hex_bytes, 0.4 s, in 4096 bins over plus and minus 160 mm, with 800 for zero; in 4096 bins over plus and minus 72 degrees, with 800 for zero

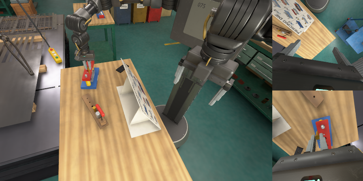R -284 604 710, 0 100 0, -100 0 -7, 15. L 196 299 272, 0 100 0, 74 0 -67, 110. Base. Camera 1635, 5 76 65, 100 -6 0

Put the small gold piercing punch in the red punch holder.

5E58F8832800800800EA1800800800800800800000800800800
